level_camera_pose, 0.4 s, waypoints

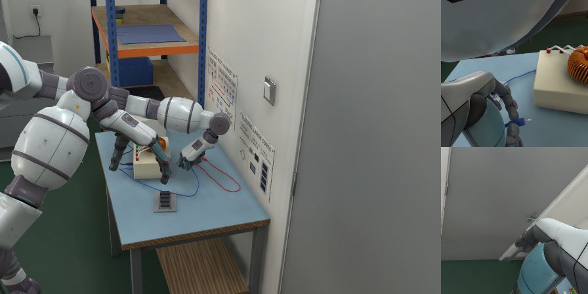R -180 670 1087, 0 100 0, 97 0 -24, 119, tips 21 -14 152, 30 130 154, 6 130 154. L -87 1102 1822, -11 94 31, 75 -13 65, 0, tips 24 -41 133, 32 -66 135, 9 -56 78. Base. Camera 1974, 2 48 88, 100 -4 0
R455668522500600500597500476119t500500500i500500500m500500500 L478776706489594531575487565000t500500500i500500500m500500500 B500500500

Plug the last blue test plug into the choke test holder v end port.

L468775699476595522533487593000t502486494i500513491
